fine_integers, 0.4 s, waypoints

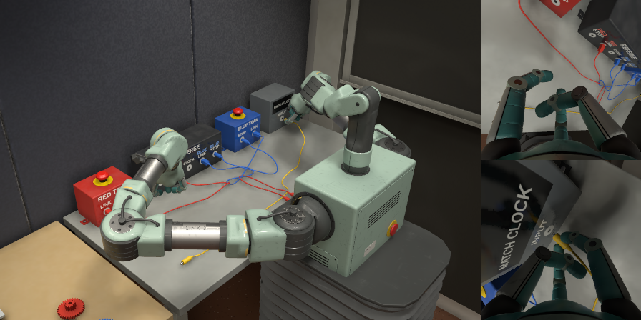R 662 -567 54, 54 0 -84, -84 -1 -54, 19, tips 0 28 100, 11 2 146, -13 3 148. L 517 193 166, 43 -25 -87, 75 -44 50, 34, tips 0 -29 102, 20 -12 147, -20 -11 146. Base. Camera -485 952 1027, 58 -62 -53, -73 -69 1
66221,-56744,5385,-19045,18848,-5590,1877,0,2782,10026,1094,173,14648,-1298,271,14772,51703,19321,16555,23152,13244,3617,3375,0,-2889,10210,1988,-1156,14652,-1988,-1103,14626,0,0,0

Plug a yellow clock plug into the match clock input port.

66890,-56688,5439,-19075,18863,-5569,367,0,2774,10033,-267,-27,13989,128,23,14062,51693,19321,16564,23145,13257,3646,3483,0,-2799,10122,2058,-1100,14592,-2060,-1100,14618,-6,9,0
